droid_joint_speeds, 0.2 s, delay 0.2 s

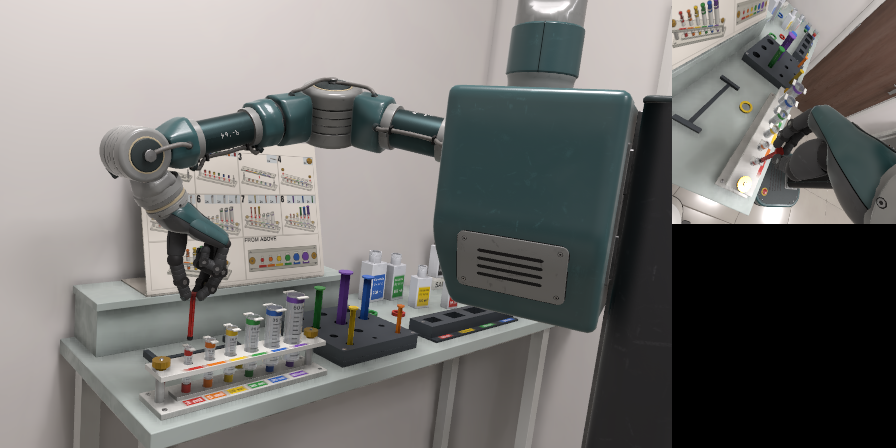R joints 99 -2 -109 75 -75 110 0, 490 56 173, 0 2 -100, -29 -96 -2, 5, tips 15 37 124, 24 58 125, 6 56 125, -10 43 56, -22 42 51. Torso joints 755. Base. Camera -87 645 411, 50 -85 -15, -85 -52 10

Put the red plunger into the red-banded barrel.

[-0.15, 0.01, 0.19, 0.16, -0.42, 0.19, -0.05, 1.00, 0.000, 0.000, 0.000, 0.000, 0.000, 0.000, 0.000, 0.000, 0.000, 0.000, 0.000, 0.000, 0.000, 0.000, 0.000, -0.005, 0.000, 0.000, 0.00]
